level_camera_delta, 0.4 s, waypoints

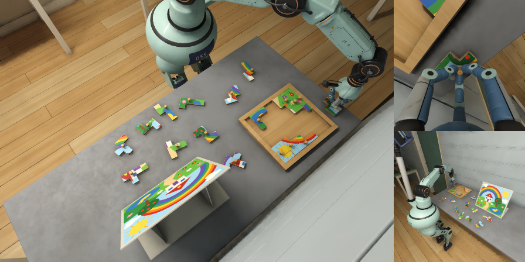R 560 905 547, 0 100 0, 62 0 78, 8, tips 0 -11 146, 11 7 146, -10 5 147. Base. Camera 932, -2 91 42, 100 2 0

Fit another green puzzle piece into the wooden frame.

R500495500500500500492t500504498i494497497m507496496 B500500500
